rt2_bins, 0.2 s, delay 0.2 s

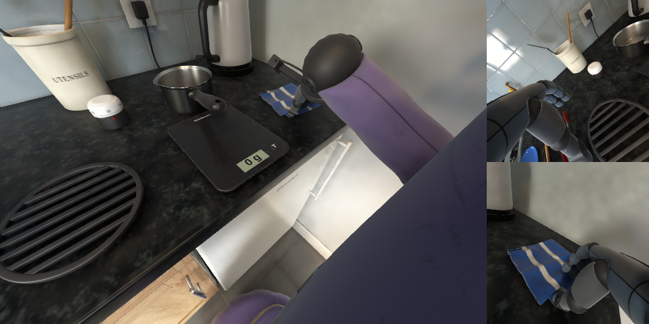R 418 -410 20, 36 -9 -93, 16 -97 16, 36, tips 17 14 105, 26 66 107, 7 66 107. L 456 104 183, 0 0 -100, -100 0 0, 83, tips 17 11 104, 26 -92 107, 7 -92 107. Head -40 48. Camera 204 -51 248, 51 -43 -74, -64 -77 0

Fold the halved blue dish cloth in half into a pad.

0 128 128 128 129 128 128 141 128 128 128 128 128 128 128 128 128 128 128 128 128 128 128 0 128 128 128 128 128 128 128 128 128 128 128
